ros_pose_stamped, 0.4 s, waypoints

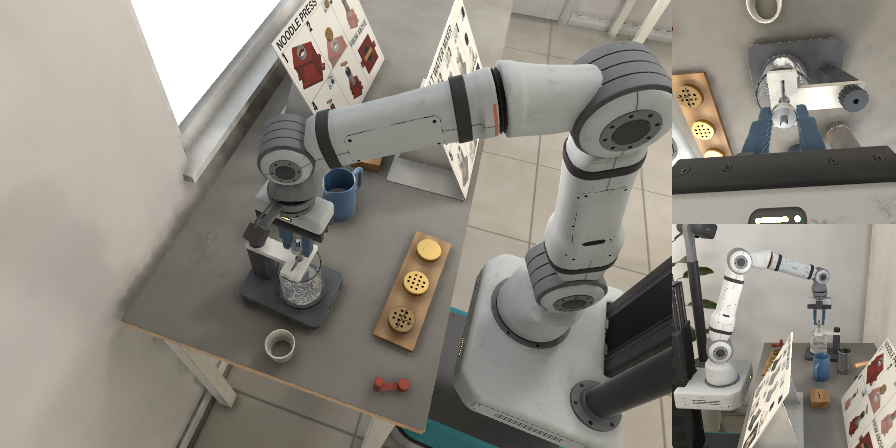R 509 167 181, 0 0 -100, 100 -5 0, 27. Base. Camera 312 505 794, 21 -54 -82, -93 -37 1
pose: {position: {x: 0.5091, y: 0.1670, z: 0.1807}, orientation: {x: 0.725, y: 0.689, z: 0.002, w: 0.001}}
gripper: {position: 0.0269}
base: {forward: 0.0000, left: 0.0000, turn_left: 0.000}

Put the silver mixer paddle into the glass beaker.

pose: {position: {x: 0.5092, y: 0.1677, z: 0.1645}, orientation: {x: 0.725, y: 0.689, z: 0.002, w: 0.001}}
gripper: {position: 0.0013}
base: {forward: -0.0002, left: 0.0000, turn_left: 0.000}
